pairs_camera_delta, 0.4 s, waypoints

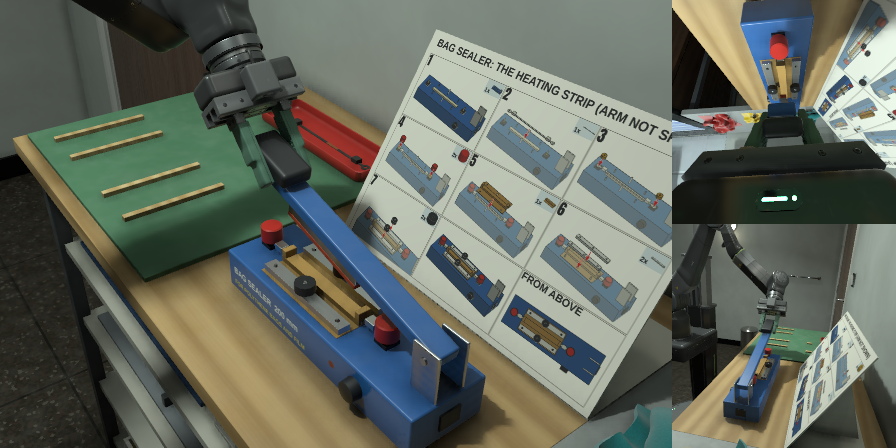R -60 -61 806, 40 92 -4, 80 -32 51, 40. Base. Camera 571, 1 -83 -55

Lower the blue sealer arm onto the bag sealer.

position x=-3 y=+10 z=+11 rotation rx=-2.5 ry=+1.2 rz=-1.8 grip=-40
